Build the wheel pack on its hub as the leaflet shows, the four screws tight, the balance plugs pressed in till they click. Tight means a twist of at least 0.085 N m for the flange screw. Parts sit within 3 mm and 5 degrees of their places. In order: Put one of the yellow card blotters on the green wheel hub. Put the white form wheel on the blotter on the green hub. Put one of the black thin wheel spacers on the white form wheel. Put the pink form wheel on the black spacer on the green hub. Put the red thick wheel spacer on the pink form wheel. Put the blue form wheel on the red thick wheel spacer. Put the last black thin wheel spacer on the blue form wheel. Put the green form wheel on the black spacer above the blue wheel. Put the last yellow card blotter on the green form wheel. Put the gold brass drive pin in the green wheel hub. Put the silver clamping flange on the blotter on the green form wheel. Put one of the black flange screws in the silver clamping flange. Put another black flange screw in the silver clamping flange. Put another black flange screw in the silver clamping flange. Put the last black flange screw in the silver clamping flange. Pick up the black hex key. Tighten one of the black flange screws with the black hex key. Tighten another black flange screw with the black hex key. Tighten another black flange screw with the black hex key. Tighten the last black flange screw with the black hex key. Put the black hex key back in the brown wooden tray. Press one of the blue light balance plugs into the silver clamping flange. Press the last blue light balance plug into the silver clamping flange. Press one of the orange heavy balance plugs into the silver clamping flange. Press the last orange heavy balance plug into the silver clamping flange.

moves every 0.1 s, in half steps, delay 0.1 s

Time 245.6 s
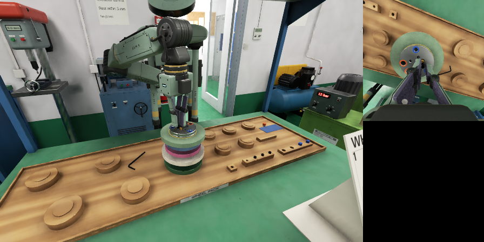C527 R493559365500600500424500435013e430523424

hold
R501494502
R506490500
R521486500
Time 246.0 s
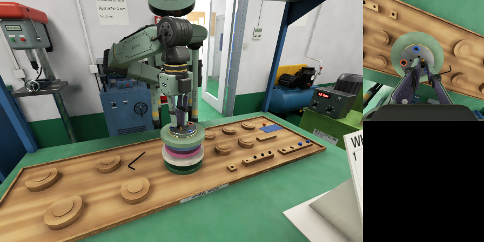C527 R493558365500600500424500435016e430523424

R543486500500500500506e528484484
R570492498e543482473
R591502498e558488463
R601518497e563498459
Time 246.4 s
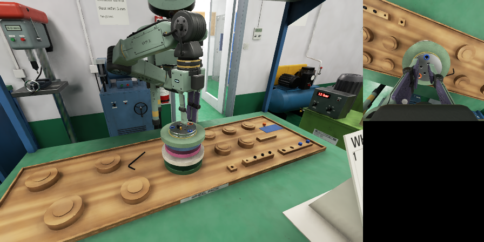C527 R504556365500600500424500435022e436521421

R602532496e564504458
R601544497e563510459
R602554502e563518459
R598560503e562522462
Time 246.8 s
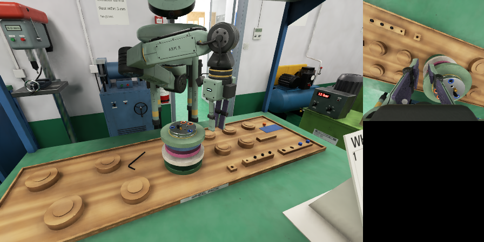C527 R526564365500600500424500435022e450521412

R595562503e563524466
R595564503e568526468
R596564501e572528470
R588558501e567530474
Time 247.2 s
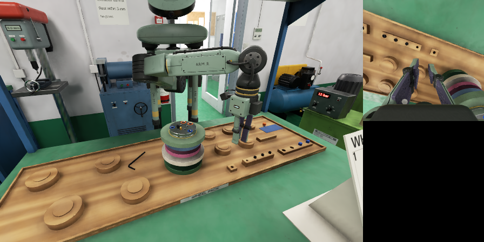C527 R547577365500600500424500435022e464526404

R575552501e560528480
R554542498e544522486
R530526498e523512493
R513510500
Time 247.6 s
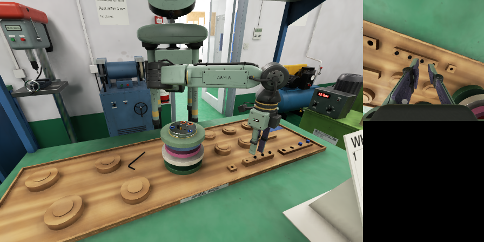C527 R561587365500600500424500435022e477531399

R503502500
hold
hold
R499512496
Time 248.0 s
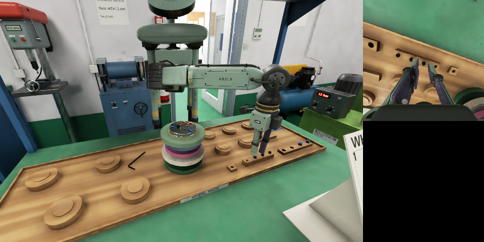C527 R562588365500600500424500435022e478532399

R498524494
R496526495
R499520498500500500485
R500510500
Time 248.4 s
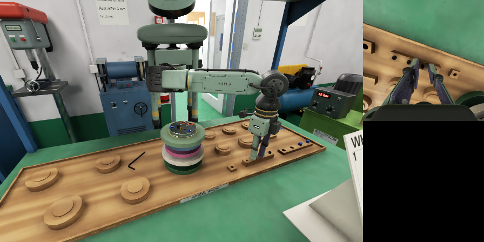C527 R561592364500600500424500435022e478534399

R500504500
hold
hold
R500500500500500500497
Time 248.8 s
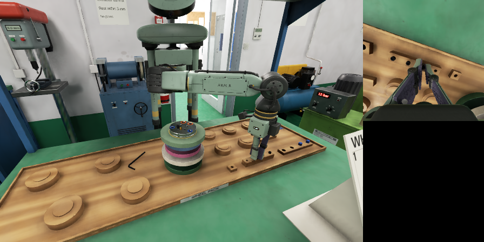C527 R561593364500600500424500435007e478535398

hold
hold
hold
hold
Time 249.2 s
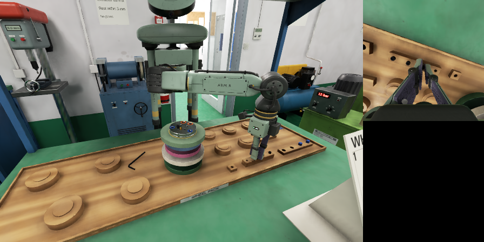C527 R561593364500600500424500435005e478535398

R500496500
R500488500
R499474498
R497462500
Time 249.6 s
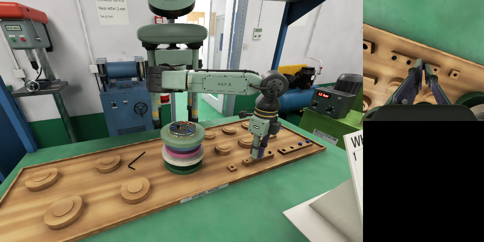C527 R561591364500600500424500435004e478535398

R486452499e492474509
R472446498e481470511
R446444499e458470515
R425446499e440472520
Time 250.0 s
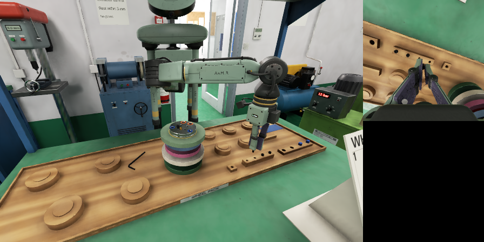C527 R557581364500600499424500435004e476530400

R409448499e429476525
R402448497e427478529
R401448496e430478532
R400450494e434482533
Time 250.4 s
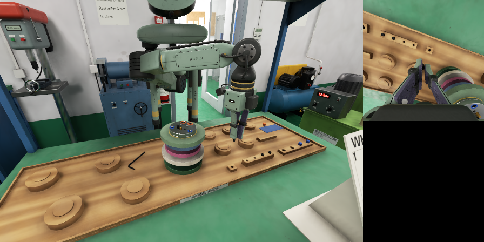C527 R537569363501600499424500435004e461524406

R398452493e437484534
R397454494e439486537
R395456495e442490537
R401464496e448492537
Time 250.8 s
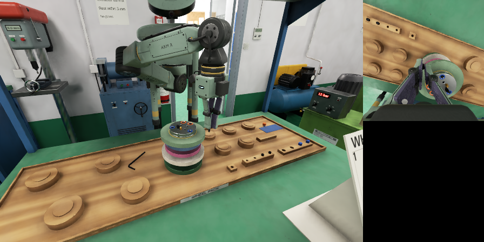C527 R516559362501600499424500435004e447521414

R415474497501500502500e457494532
R438486498e469500522
R465498499e484502512
R483506499
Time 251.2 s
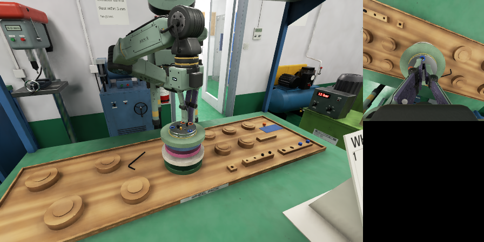C527 R500554362501600500424500435004e437520420

R496506501
R500504500
hold
R500502500
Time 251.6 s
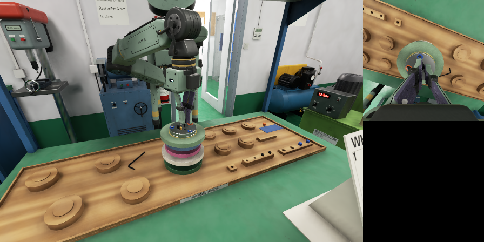C527 R498555362500600500424500435004e436520421

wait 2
R500502503
R500504503
R500504506
hold
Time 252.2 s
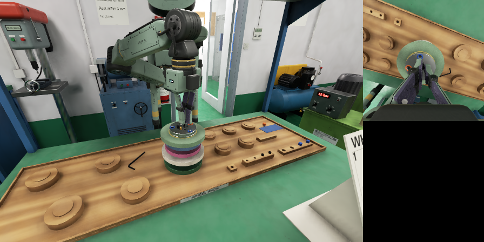C527 R498556362500600500424500435004e435521421

hold
R501500502
hold
R500500500
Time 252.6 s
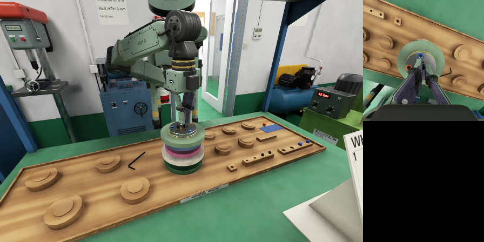C527 R498556363500600500424500435004e435521422

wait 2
R502502499
R502504499
R502504499
R502506499
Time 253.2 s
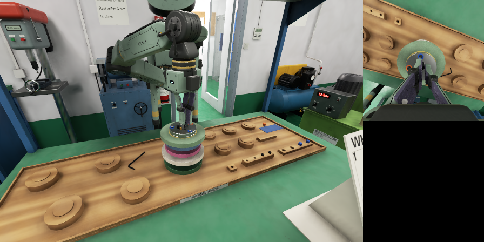C527 R499556363500600500424500435004e435521421

R502510499
R500512500
R500510500
R500506500
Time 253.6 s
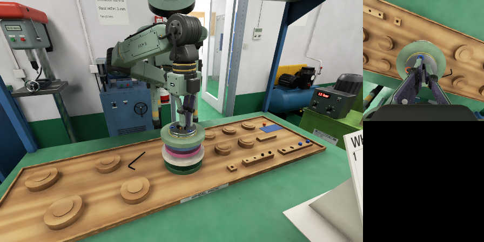C527 R499558363500600500424500435004e435522421

hold
hold
hold
R501500502500500500510
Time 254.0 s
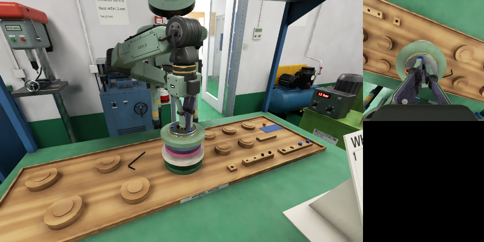C527 R499559363500600500424500435004e434522421

hold
R500500500
hold
R500496500
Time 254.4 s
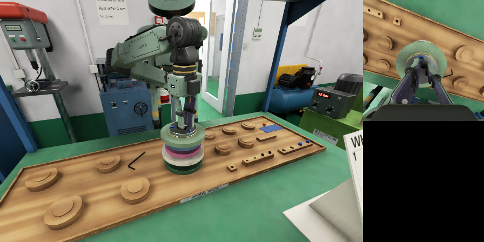C527 R499559363500600500424500435016e434522421

R503492500
R514486501
R534484502
R559492504500500500506e537484481
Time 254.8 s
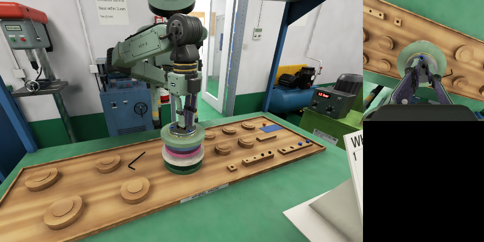C527 R500557363500600500424500435016e435522420

R580508504e547490472
R596526507e555500466
R603540509e558508463
R603548509e561510463
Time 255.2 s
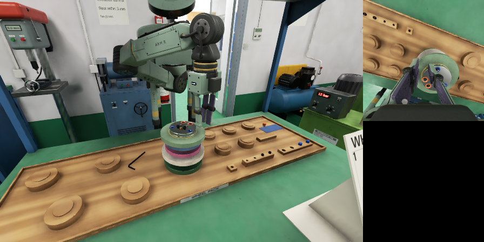C527 R516559364500600500424500435022e445520415

R604552510e564514464
R601554510e566520464
R602556507e572524464
R606558506e579522469
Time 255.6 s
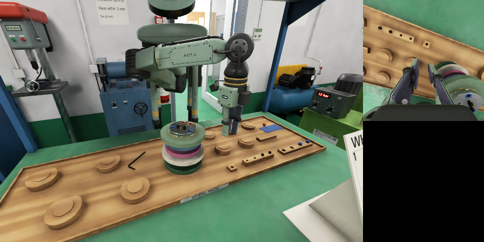C527 R535568366500600500424500435022e459523407

R604556508
R600554509
R586550505
R566540503e556520489
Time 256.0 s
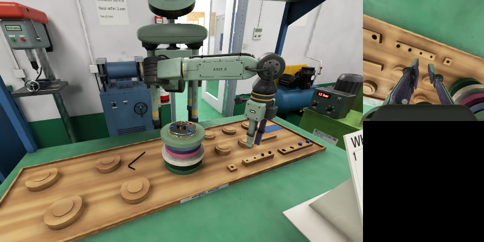C527 R560581367499600500424500435022e477529400

R542526503e537510494
R521512503e517504498
R507506499
hold
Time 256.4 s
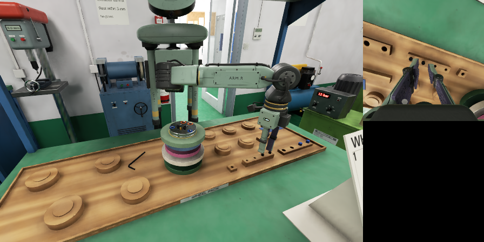C527 R570588368500600500424500435022e486532399

hold
hold
R499510498
R497522497
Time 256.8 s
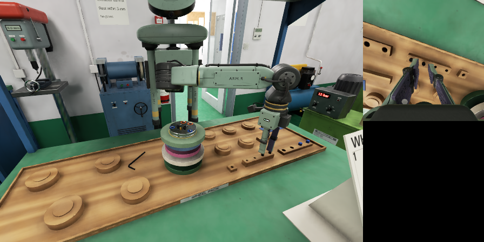C527 R570588368500600500424500435022e485532399

R497524497
R499518498500500500484
R500510500
hold
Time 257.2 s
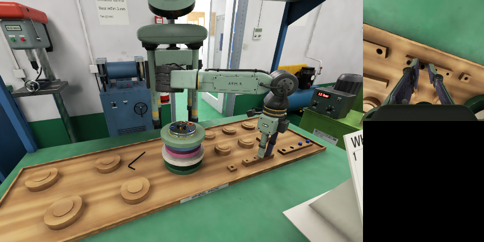C527 R570592367500600500424500435019e485534398

hold
hold
hold
hold
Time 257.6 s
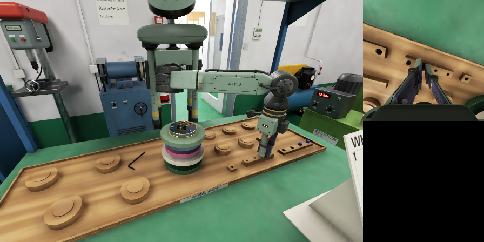C527 R570593367500600500424500435005e485535398

R500500500500500500497
hold
hold
hold
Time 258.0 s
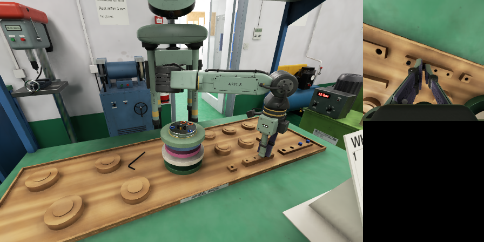C527 R570593367500600500424500435005e485535398

hold
R500494500
R500486500
R500474500
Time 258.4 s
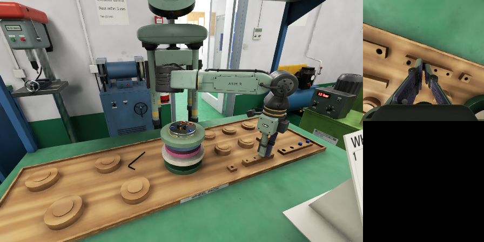C527 R570592367500600500424500435004e485534398

R496462501e500478506
R482450500500502500500e487470509
R462440499500506500500e472468511
R432440501500510500500e442468516
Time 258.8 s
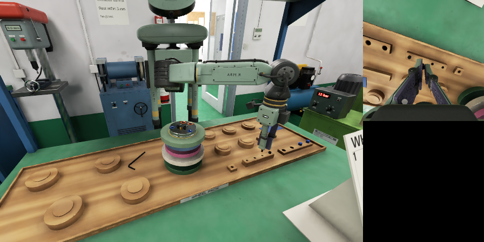C527 R567583367500600500423500436004e484530399

R409440502500512500500e420468521
R395444504503514500500e410470527
R388444505503514500500e408470534
R386450506501516502500e409476539
